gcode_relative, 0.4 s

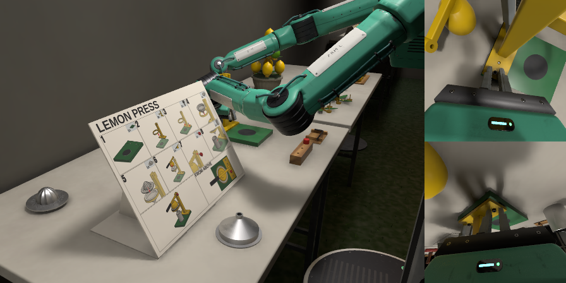R 646 -31 42, -40 33 -85, -63 -78 0, 16. L 655 82 41, 9 -50 -86, -99 -16 -1, 15. Base. Camera 158 1221 500, 38 -84 -39, -91 -41 0

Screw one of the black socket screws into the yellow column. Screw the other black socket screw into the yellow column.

T1 G91 G1 X1.6 Y1.0 Z1.0 A0.2 B-0.1 C16.7 S16.0
T2 G91 G1 X0.4 Y1.4 Z0.9 A-0.5 B0.0 C14.7 S15.5
